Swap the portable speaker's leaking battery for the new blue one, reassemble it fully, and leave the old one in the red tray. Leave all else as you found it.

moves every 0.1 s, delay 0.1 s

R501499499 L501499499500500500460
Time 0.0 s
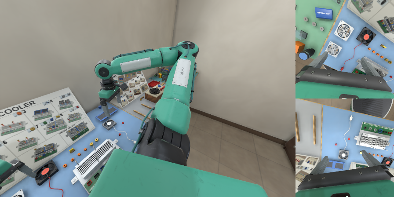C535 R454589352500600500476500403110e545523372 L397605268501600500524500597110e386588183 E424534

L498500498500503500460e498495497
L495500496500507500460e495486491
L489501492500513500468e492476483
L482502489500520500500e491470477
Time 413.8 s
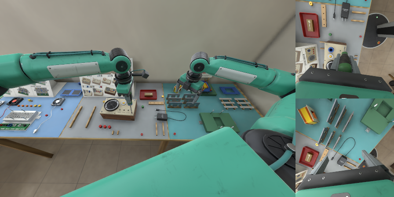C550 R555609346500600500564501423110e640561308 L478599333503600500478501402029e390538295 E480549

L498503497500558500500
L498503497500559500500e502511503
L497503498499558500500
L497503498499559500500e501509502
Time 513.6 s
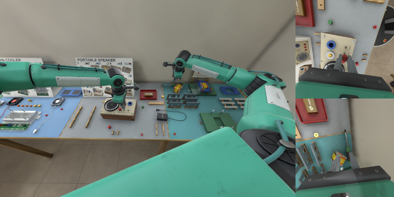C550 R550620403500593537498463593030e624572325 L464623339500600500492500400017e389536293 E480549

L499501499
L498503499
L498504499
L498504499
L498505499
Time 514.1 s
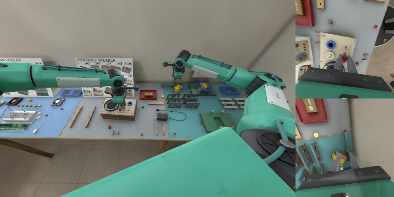C550 R550620403500593537498463593030e624572325 L464624340500600500492500400017e389537293 E480549

L498505499
L499505499
L499504499
L499505499
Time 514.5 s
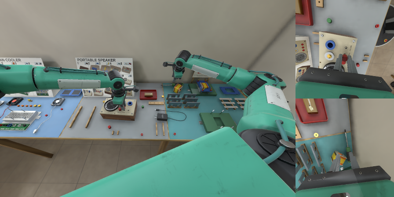C550 R550620403500593537498463593030e624572325 L464627340500600500492500400017e388539294 E480549

L499505498
L499505498
L499505499
L499505499
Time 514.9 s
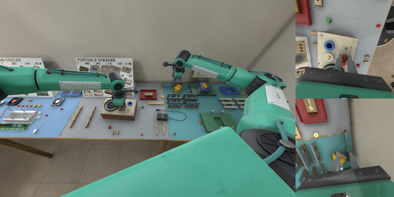C550 R550620403500593537498463593030e624572325 L463629340500600500492500400017e388540294 E480549

L500505499
L500505499
L500505499
L500505498
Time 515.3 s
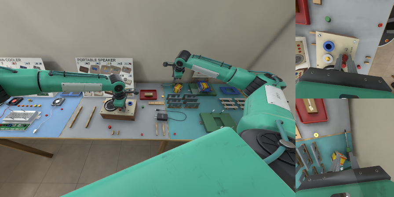C550 R550620403500593537498463593030e624572325 L463632340500600500492500400017e389542295 E480549

L500505498
L500505499
L500499499
hold
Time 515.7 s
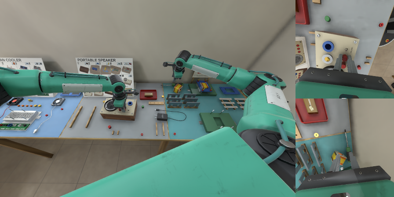C550 R550620403500593538498462593030e624572326 L463632340500600500492500400017e389542295 E480549

hold
hold
hold
hold
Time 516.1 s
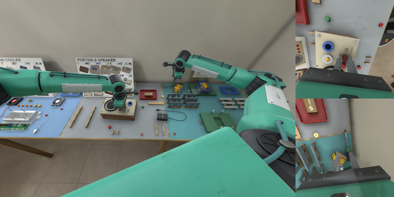C550 R550620403500593537498463593030e624572326 L463632340500600500492500400017e389542295 E480549

L500500499500500500514
L500500499500500500513
hold
hold
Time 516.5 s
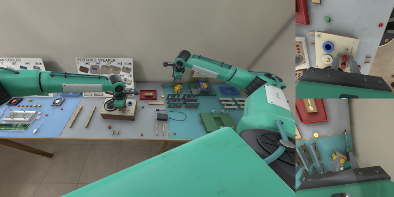C550 R550620403500593537498463593030e624572325 L463632340500600500492500400030e389542295 E480549

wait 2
L500496498
L500489499
L498482498
L494478494
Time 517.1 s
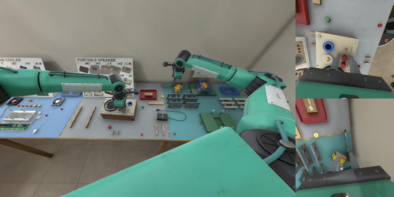C550 R550620403500593537498463593030e624572325 L463630340500600500492500400030e388540294 E480549

L487480488
L478488479e477489482
L469496471e470492476
L463499465500500499500e465496470
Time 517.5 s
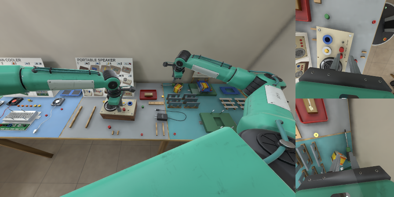C550 R550620403500593537498463593030e624572325 L458623335500600500492500400030e382537289 E480549

L464502465
L469508470
L478517478
L487525487
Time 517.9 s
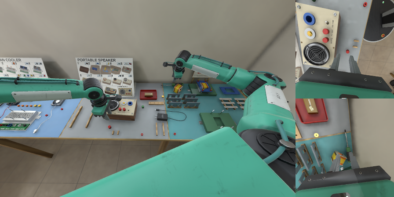C550 R550620403500593538498462593030e624572326 L443625322501600501492501400030e368536276 E480549

L494527494e500513503
L498523497
L499516498
hold
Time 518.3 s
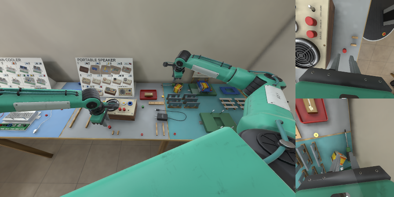C550 R550620403500593537498463593030e624572325 L440636318500600500492500400030e366541275 E480549

hold
L500499499
hold
hold
hold
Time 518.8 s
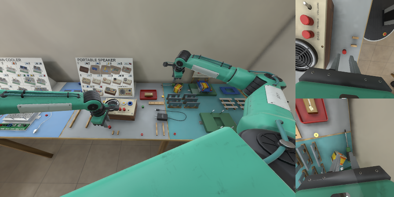C550 R550620403500593537498463593030e624572325 L440638318500600500492500400030e366543276 E480549

hold
L499499499
L498499500
hold
L499499499
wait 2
L500505499
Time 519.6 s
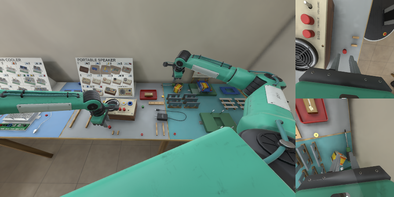C550 R550620403500593537498463593030e624572325 L439638318500600500492500400030e366543276 E480549

L500511499
L499516499
L499518499
L500519499
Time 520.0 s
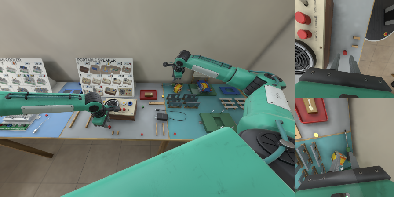C550 R550620403500593537498463593030e624572326 L439642319500600500492500400030e366545277 E480549

L500517499
L499514498
L499511498
L500506499
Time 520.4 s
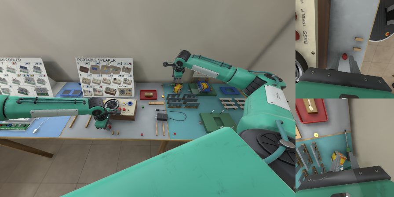C550 R550620403500593537498463593030e624572325 L439649319500600500492500400030e367550278 E480549

hold
L500499499
L500499499500500500478
hold
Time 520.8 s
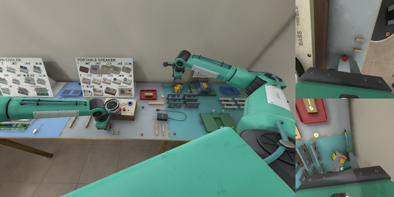C550 R550620403500593537498463593030e624572325 L439651319500600500492500400030e367551278 E480549

hold
hold
hold
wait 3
L499491499e502492501
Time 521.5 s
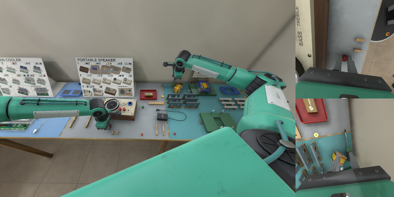C550 R550620403500593537498463593030e624572325 L439651319500600500492500400017e367551278 E480549

L499481499
L500468498
L500460498
L502456501
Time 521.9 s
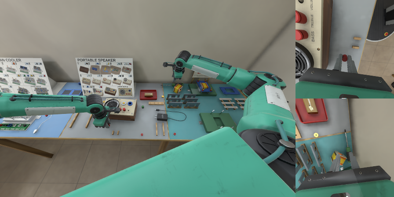C550 R550620403500593537498463593030e624572325 L439642319500600500492500400017e366546277 E480549

L506457504e504476498
L517465510
L528475517
L538487525
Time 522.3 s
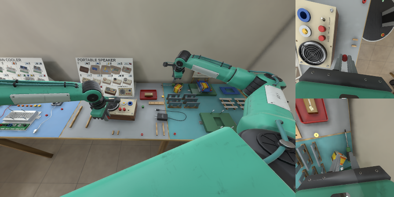C550 R550620403500593538498462593030e624572326 L447624323500600500492500400017e371535279 E480549

L545496529e541502536
L547500529501500500500e544503535
L542499526
L531498519
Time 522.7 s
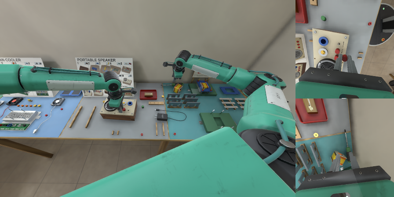C550 R550620403500593537498463593030e624572325 L466623335500600500492500400017e388536293 E480549

L520499512
L509500506
L502499501
L500499499
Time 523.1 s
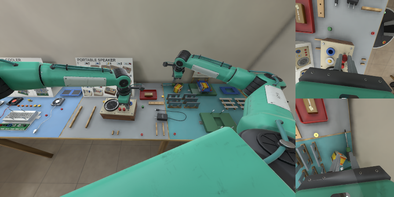C550 R550620403500593538498462593030e624572325 L471623339500600500492500400017e393538296 E480549

hold
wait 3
L499500499
L498502499
L497504499
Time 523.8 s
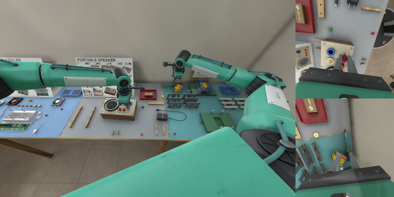C550 R550620403500593537498463593030e624572325 L472623339500600500492500400017e393538296 E480549

L497505498
L498505498
L498505499
L499505499
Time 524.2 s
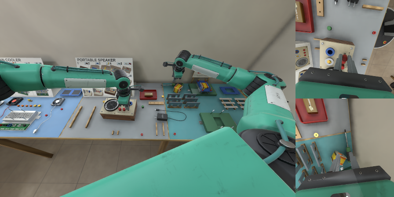C550 R550620403500593537498463593030e624572325 L471625339500600500492500400017e393539296 E480549

L499505499
L499505498
L499505498
L499505499e503501502
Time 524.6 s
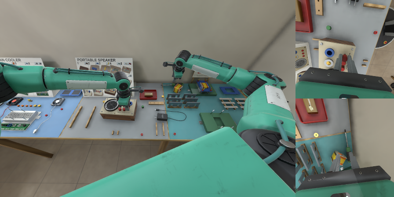C550 R550620403500593537498463593030e624572325 L470628339500600500492500400017e393541297 E480549

L499505499
L499504499
L499505499
L499505499
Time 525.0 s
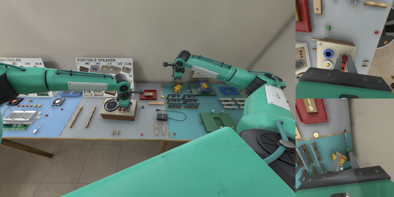C550 R550620403500593537498463593030e624572325 L470631339500600500492500400017e393542297 E480549

L499505499
L500505498
L500505498
L500506499
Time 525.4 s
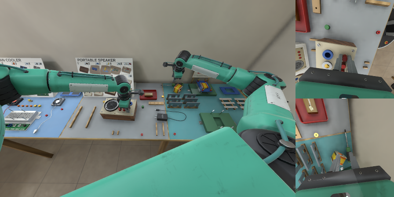C550 R550620403500593538498462593030e624572326 L470633339500600500492500400017e393543298 E480549

L499499499
hold
hold
hold
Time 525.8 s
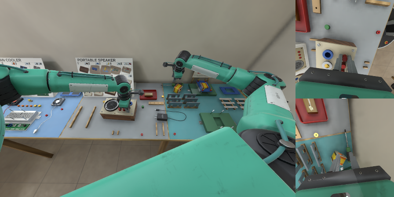C550 R550620403500593537498463593030e624572325 L470633339500600500492500400017e393543297 E480549

hold
hold
L500499499500500500515
L500499499500500500513
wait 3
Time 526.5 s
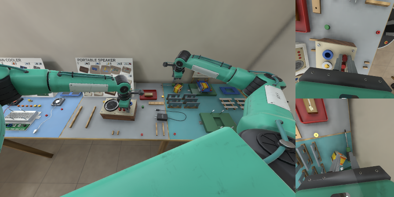C550 R550620403500593537498462593030e624572325 L470633339500600500492500400017e393543297 E480549

hold
hold
hold
L499497498
L499491498
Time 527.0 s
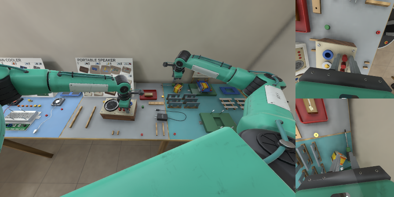C550 R550620403500593537498463593030e624572325 L470632339500600500492500400030e393543297 E480549

L500482499
L500472499
L500466499
L499462499e500479495
